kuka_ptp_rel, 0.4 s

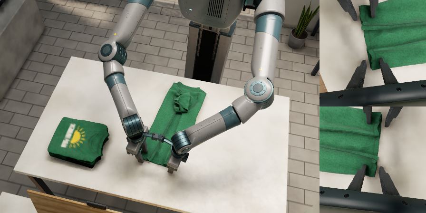R joints 61 13 -73 60 66 -78 -47, 711 -65 17, 0 12 -99, 100 0 0, 40. L joints 76 15 -105 61 91 -62 -43, 707 77 17, -1 -12 -99, -100 0 1, 40. Torso joints 809. Base. Camera 1282 241 1405, -51 -20 -84, -37 93 0

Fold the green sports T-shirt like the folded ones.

R: PTP_REL {A1 -0.55, A2 0.90, A3 -0.10, A4 2.49, A5 -0.37, A6 -0.36, A7 1.50}
R: GRIP(33.8)
L: PTP_REL {A1 0.34, A2 0.86, A3 -0.63, A4 3.07, A5 -1.46, A6 0.42, A7 2.75}
L: GRIP(33.7)
